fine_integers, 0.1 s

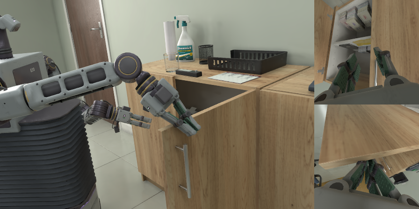R 836 -482 793, 66 -17 -73, 67 56 48, 5. L 608 66 594, 85 26 -45, -42 86 -30, 50. Camera 850 -1162 1091, -13 94 -31, 99 11 -11
83561,-48209,79323,11849,20889,2539,462,60829,6604,59450,-6393,19345,-270,4971

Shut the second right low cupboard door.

80004,-45034,79321,11682,21378,2706,732,60828,6606,59448,-6396,19343,-273,4971
